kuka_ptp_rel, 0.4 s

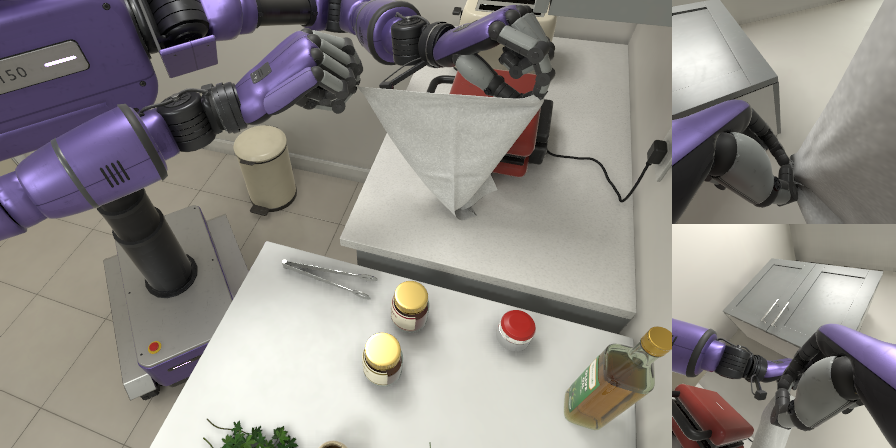R joints 94 -16 -89 84 -13 -18 101, 487 615 1215, 10 84 -54, 7 53 84, 0, tips 29 70 196, 33 90 198, 12 79 110, -18 75 98, -39 73 89. L joints 144 116 -128 118 -15 -24 83, 714 875 1233, 88 30 -38, -36 -11 -93, 0, tips 29 -68 197, 32 -92 197, 12 -79 110, -18 -75 98, -39 -73 89. Torso joints 415. Camera 1203 285 1754, -59 21 -78, 42 91 -7

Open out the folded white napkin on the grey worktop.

R: PTP_REL {A1 8.38, A2 -2.84, A3 1.44, A4 -4.85, A5 5.81, A6 3.45, A7 2.29}
L: PTP_REL {A1 10.70, A2 2.61, A3 -7.68, A4 -3.73, A5 -28.33, A6 -0.60, A7 20.26}
SET_torso({t1 0.8})
